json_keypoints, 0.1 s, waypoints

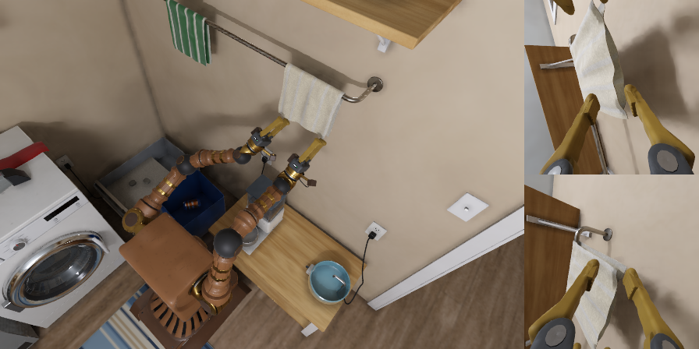R 579 -241 1220, 65 -17 74, 75 0 -66, 40. L 576 -79 1214, 62 -37 69, 74 0 -67, 41. Camera -89 -499 1998, 46 34 -82, 65 -76 5
{"right": {"points": [500.2, -219.9, 1132.0, 556.1, -240.5, 1240.4, 601.2, -240.5, 1200.4]}, "left": {"points": [501.7, -34.0, 1131.3, 599.2, -78.9, 1193.2, 553.6, -79.0, 1234.4]}}

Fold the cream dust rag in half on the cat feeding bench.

{"right": {"points": [499.5, -219.7, 1150.6, 556.2, -240.8, 1258.6, 601.0, -240.6, 1218.3]}, "left": {"points": [502.2, -33.6, 1151.2, 599.3, -78.9, 1213.3, 553.5, -79.4, 1254.3]}}
